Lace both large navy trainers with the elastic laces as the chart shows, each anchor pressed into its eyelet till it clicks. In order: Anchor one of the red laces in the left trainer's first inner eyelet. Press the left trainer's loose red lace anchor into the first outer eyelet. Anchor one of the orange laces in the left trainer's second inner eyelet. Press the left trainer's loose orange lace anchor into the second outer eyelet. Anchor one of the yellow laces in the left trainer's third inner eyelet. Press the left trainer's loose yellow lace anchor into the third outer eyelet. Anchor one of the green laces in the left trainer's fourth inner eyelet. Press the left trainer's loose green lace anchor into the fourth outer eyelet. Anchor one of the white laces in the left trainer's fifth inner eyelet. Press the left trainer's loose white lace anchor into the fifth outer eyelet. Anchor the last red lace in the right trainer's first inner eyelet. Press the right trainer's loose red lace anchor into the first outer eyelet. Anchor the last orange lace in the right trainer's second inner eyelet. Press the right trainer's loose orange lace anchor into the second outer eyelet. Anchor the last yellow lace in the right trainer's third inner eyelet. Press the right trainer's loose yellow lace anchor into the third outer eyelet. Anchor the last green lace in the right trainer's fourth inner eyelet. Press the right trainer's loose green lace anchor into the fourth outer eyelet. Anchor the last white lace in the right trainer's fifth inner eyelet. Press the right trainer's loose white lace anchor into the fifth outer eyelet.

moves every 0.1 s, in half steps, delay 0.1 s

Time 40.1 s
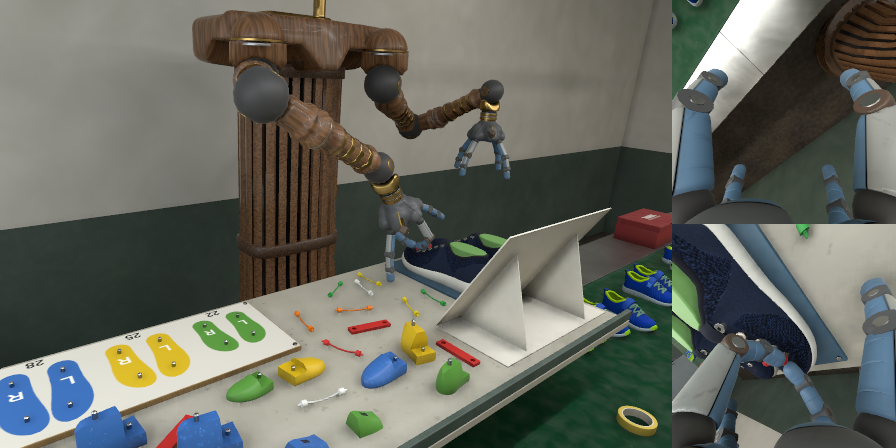C518 R563621580548585523436516575005t500488663i631500669m500513663r369500669e462515498 L639585703500600500421500438196t500610679i610500679m500390679r390500679e580556778

R498500501t500512491i492500505m501482486r508500505
R498502501t500511492i492500505m501484488r508500505
R500506500t500512490i492500504m501482485r509500504
R500508500t500513489i494500503m501480483r506500503
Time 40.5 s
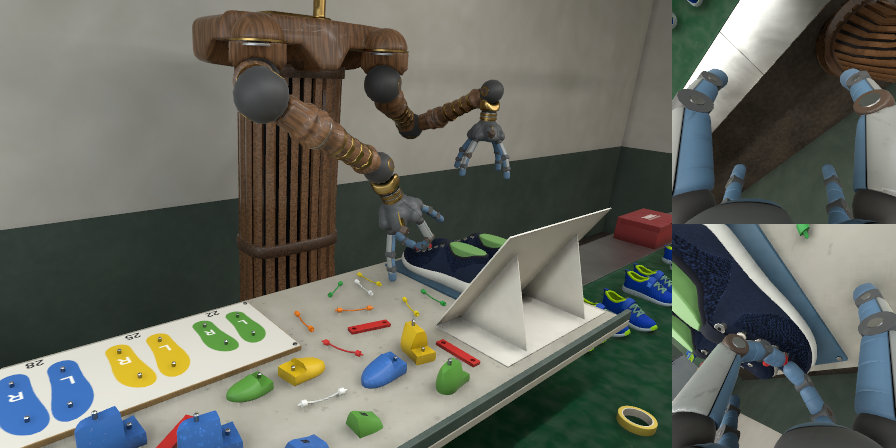C518 R563621580548585523436516575005t500489663i624500673m500513663r376500673e463515498 L639585703500600500421500438196t500610679i610500679m500390679r390500679e580556778

R501508502i496500502m501479483r505500502
R501510502i497500501r503500501
R501512502i497500501
hold
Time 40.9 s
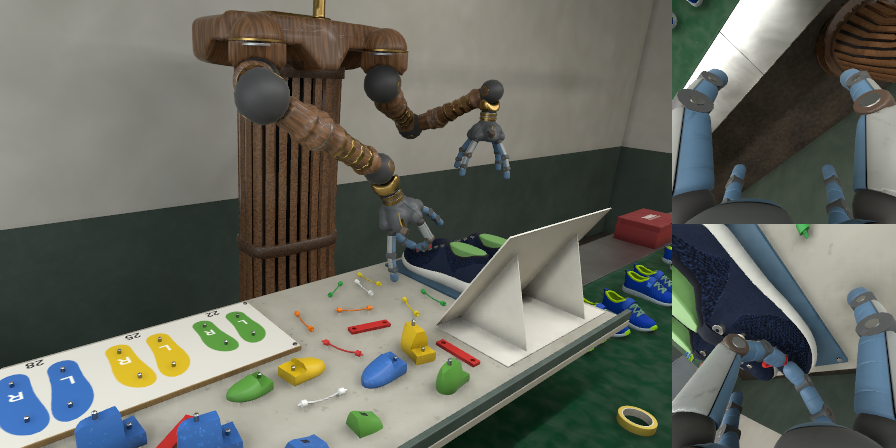C518 R563622580547585523436516575005t500489662i618500676m500513663r384500676e463515498 L639585703500600500421500438196t500610679i610500679m500390679r390500679e580556778

R500510500
hold
hold
R497498499500500500500
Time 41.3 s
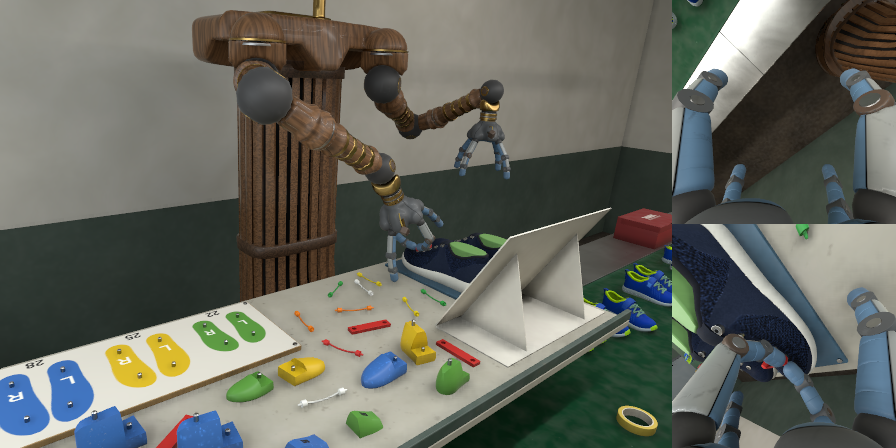C518 R563622580547586522436516575005t500489662i618500676m500513663r384500676e464515498 L639585703500600500421500438196t500610679i610500679m500390679r390500679e580556778

hold
hold
R497500499
R496498500500500500500
